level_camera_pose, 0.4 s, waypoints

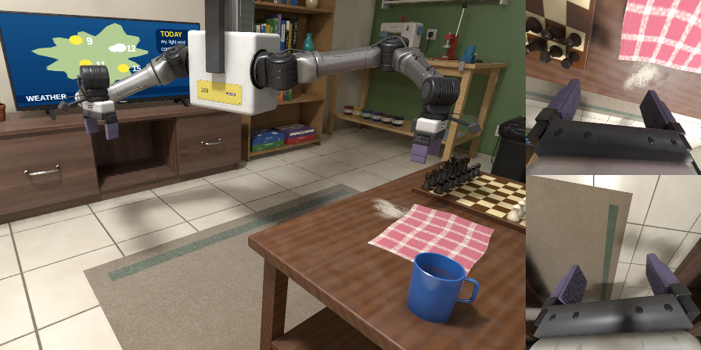R -510 308 1095, 0 100 0, -84 0 54, 94. L 467 286 921, -1 100 0, -67 0 -74, 94. Camera 437, 2 37 93, 100 -4 0
R372577524500600500416500554094 L617571480499600500433500426094

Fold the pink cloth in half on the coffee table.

L621580473500600500433500426074
